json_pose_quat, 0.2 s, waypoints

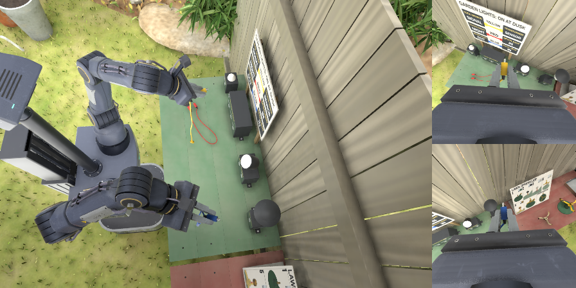R 493 -339 616, 70 -25 -66, -34 -94 0, 14. L 496 72 580, 65 26 -71, 37 -93 0, 14. Base. Camera 471 -425 1315, 8 38 -92, 100 -9 5
{"right": {"position": [0.493, -0.339, 0.616], "rotation": [0.069, 0.899, -0.157, 0.404], "gripper": 0.014}, "left": {"position": [0.496, 0.072, 0.580], "rotation": [0.073, -0.908, -0.176, -0.373], "gripper": 0.014}, "base": [0.000, 0.000, 0.000]}

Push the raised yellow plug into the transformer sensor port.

{"right": {"rotation": [0.071, 0.899, -0.160, 0.402], "gripper": 0.000}, "left": {"position": [0.496, 0.071, 0.579], "rotation": [0.074, -0.908, -0.177, -0.374], "gripper": 0.000}, "base": [0.000, -0.001, 0.000]}
